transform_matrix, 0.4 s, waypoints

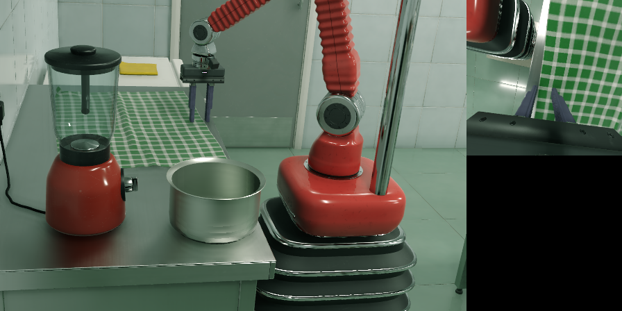R 399 -213 17, 1 1 -100, 100 8 1, 38. Camera 690 1697 693, -19 -90 -38, -98 18 7
matrix: -0.085 0.996 0.013 0.399 0.996 0.085 0.007 -0.213 0.006 0.013 -1.000 0.017; gripper: 0.038

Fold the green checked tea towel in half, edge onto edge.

matrix: -0.085 0.996 0.013 0.399 0.996 0.085 0.007 -0.213 0.006 0.013 -1.000 0.009
